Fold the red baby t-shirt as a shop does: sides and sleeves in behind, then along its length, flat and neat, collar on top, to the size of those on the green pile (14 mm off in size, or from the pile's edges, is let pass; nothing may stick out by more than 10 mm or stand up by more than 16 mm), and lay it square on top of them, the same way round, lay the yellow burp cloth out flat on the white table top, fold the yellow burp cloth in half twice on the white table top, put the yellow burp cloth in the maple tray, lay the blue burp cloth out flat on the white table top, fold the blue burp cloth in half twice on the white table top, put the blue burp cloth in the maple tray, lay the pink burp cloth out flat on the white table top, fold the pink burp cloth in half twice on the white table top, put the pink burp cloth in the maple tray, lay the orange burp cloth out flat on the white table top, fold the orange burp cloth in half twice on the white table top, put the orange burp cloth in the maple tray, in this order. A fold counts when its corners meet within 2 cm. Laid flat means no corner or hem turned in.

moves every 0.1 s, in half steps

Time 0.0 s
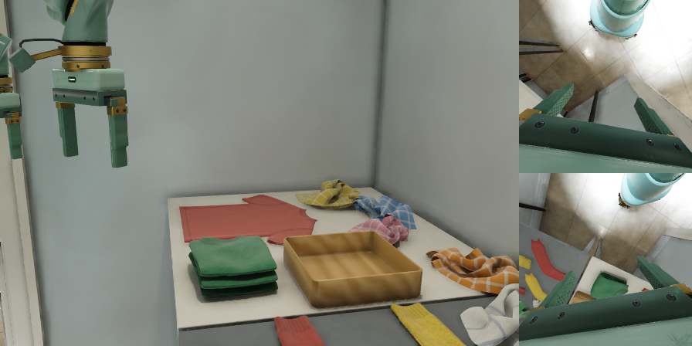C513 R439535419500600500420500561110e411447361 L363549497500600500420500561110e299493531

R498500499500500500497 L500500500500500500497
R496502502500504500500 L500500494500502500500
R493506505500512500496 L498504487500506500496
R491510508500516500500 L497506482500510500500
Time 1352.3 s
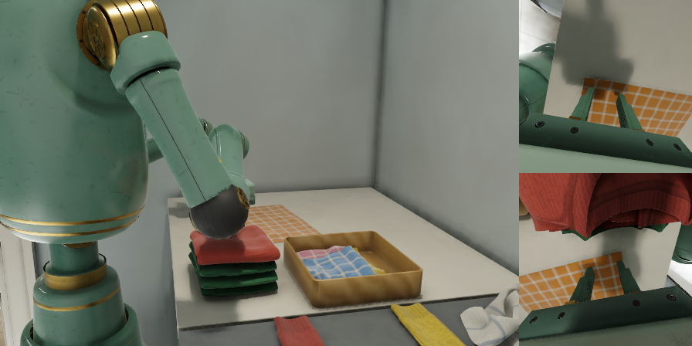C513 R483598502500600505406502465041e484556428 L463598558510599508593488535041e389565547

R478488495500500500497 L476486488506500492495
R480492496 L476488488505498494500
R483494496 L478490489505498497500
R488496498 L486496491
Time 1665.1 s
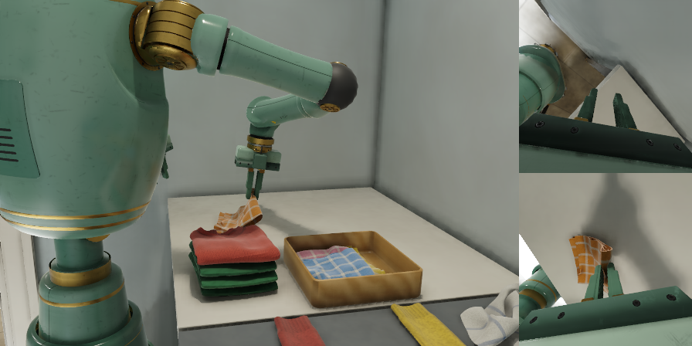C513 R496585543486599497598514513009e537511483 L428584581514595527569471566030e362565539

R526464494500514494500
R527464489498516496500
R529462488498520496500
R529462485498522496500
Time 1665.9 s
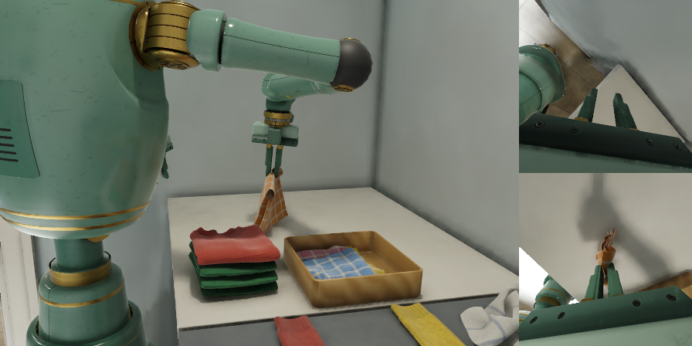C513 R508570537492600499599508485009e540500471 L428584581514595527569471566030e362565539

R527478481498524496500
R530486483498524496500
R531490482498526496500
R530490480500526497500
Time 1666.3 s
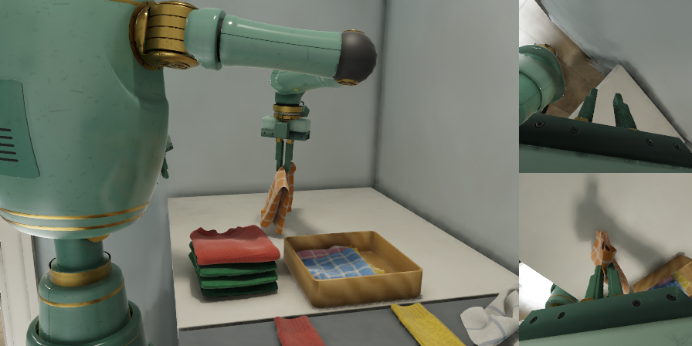C513 R516565533495600499593504464009e540497465 L428584581514595527569471566030e362565539

R530490480498526499500
R530492480498528499500
R532492480500528497500
R535492480500528497500
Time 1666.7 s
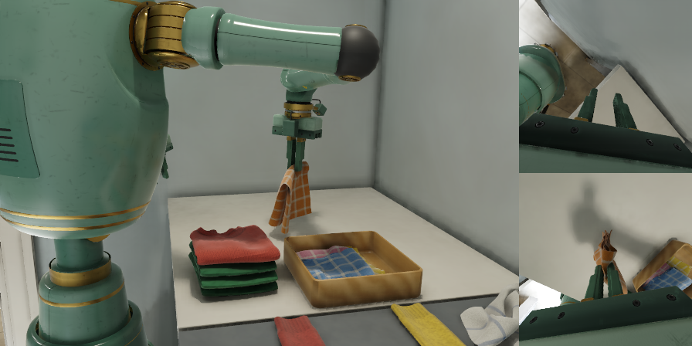C513 R523564528496600500584503445009e540495459 L428584581514595527569471566030e362565539

R535492480500528497500
R532492480500528497500
R534494479498528499500
R532496477498528499500
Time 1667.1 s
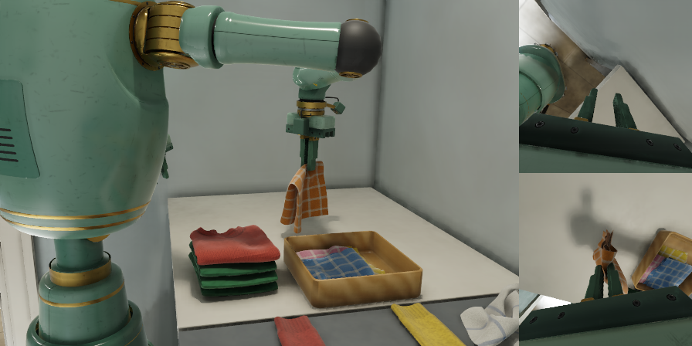C513 R530562524498600500570502428009e539493453 L428584581514595527569471566030e362565539

R531498476500530497500
R529498478500530497500
R531498479500530497500
R532498480500530497500
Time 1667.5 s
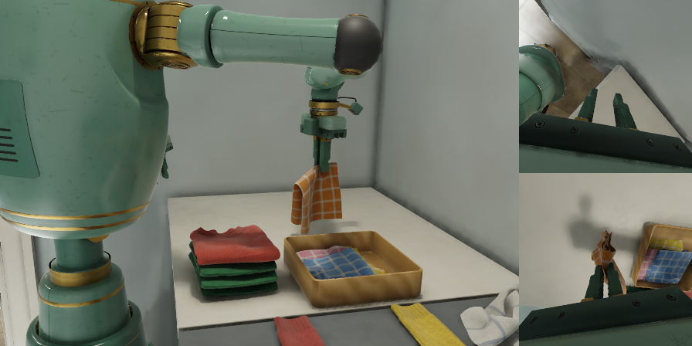C513 R537562519499600500551500414009e538492448 L428584581514595527569471566030e362565539

R532498480500530500500
R532496477500530500500
R532498477500530500500
R534500479500530500506
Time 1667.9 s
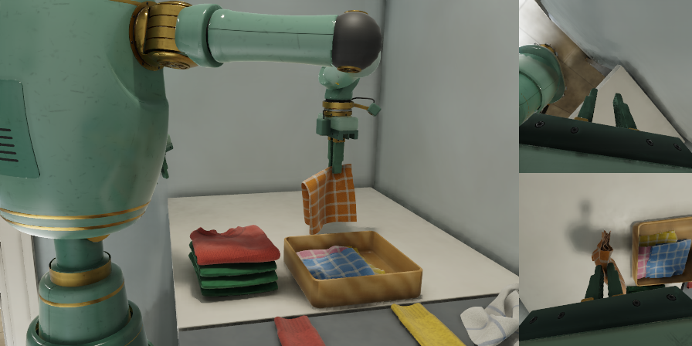C513 R545562514500600500529500404009e537491444 L428584581514595527569471566030e362565539

R534498479500530500500
R535498477498530499500
R534500479498528499500
R532500480500528500500
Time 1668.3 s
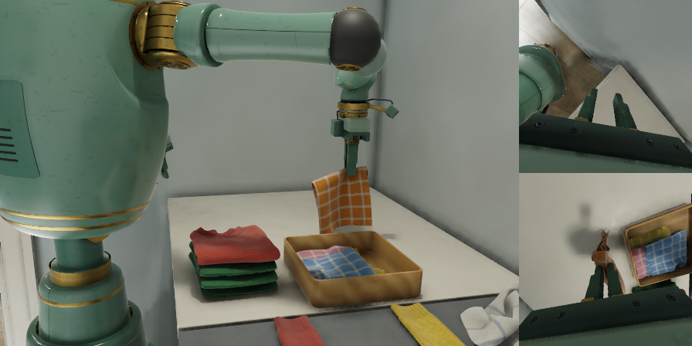C513 R553562509500600500507500400008e536490441 L428584581514595527569471566030e362565539

R534498479500530500506
R534498479501530498500
R534500479501528498500
R531500479500528500500
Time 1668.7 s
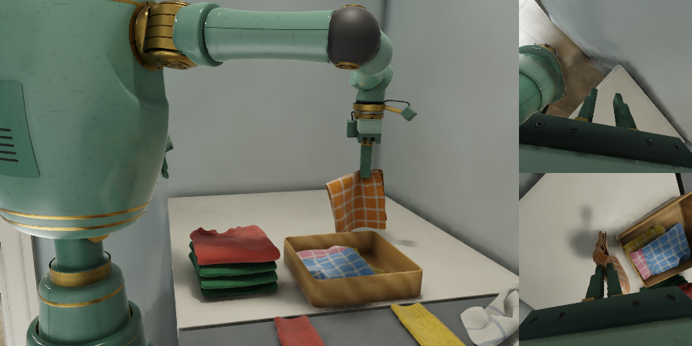C513 R560562505500600501484501401007e535490439 L428584581514595527569471566030e362565539

R529498478498530499500
R528498474498528499500
R525498474500528500500
R523498475500528500500
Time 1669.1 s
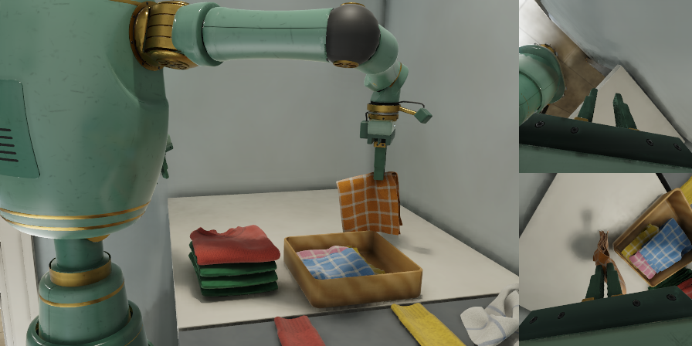C513 R566562500500600500465500406007e534489437 L428584581514595527569471566030e362565539

R522500477500526500500
R521500478500526500500
R519498477501526498506
R517498477501526498500
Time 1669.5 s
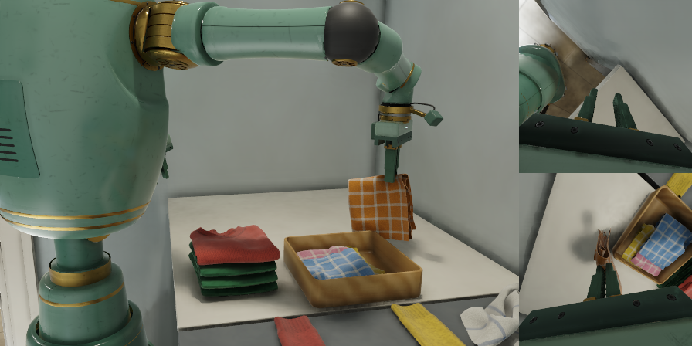C513 R571562495500600500446500416004e533488435 L428584581514595527569471566030e362565539

R517500477501524498506
R517500477500524497500
R514498478500524497500
R514498478501524498500e495502488
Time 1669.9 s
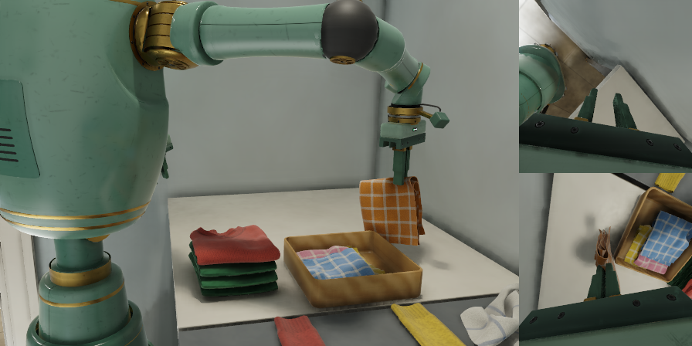C513 R574562490502600501431502428004e532488433 L428584581514595527569471566030e362565539

R514500478501522498500e495504488
R512500479501522498500
R511498481501522498500
R510500479500520500500
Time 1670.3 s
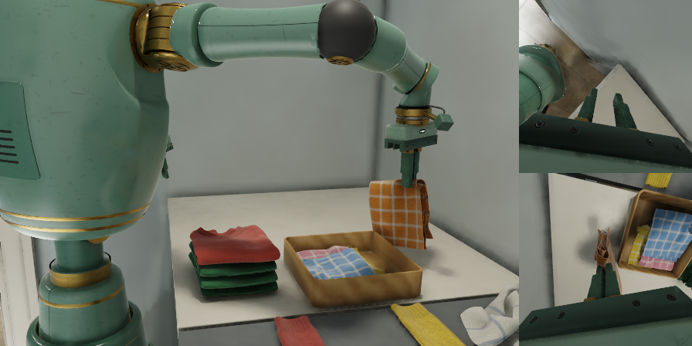C513 R578562484503600502418503442004e531488430 L428584580514595527569471566030e363566538

R510500479500520500500
R511500481501520498500
R510498482501518498500
R507498482500516497500
